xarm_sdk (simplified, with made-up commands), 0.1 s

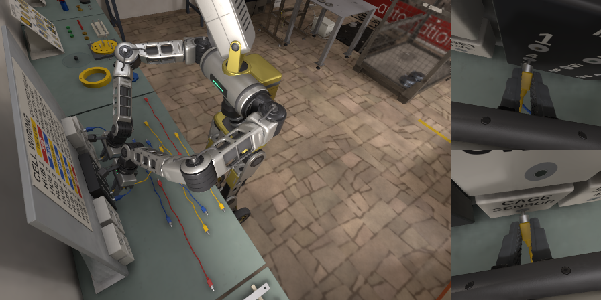R 574 -160 888, 53 -22 -82, -1 -97 26, 13. L 574 45 928, 53 0 -85, 0 -100 0, 13. Base. Camera 486 563 1743, -37 -47 -80, -84 53 8
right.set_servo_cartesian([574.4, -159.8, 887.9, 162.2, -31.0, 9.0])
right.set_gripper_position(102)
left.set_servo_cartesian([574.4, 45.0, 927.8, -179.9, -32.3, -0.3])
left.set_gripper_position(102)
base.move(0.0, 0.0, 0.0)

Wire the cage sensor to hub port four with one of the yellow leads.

right.set_servo_cartesian([584.6, -159.9, 888.9, 162.3, -31.3, 9.1])
right.set_gripper_position(2)
left.set_servo_cartesian([584.1, 44.6, 927.8, -180.1, -32.4, -0.3])
left.set_gripper_position(3)
base.move(-0.1, 0.0, 0.0)
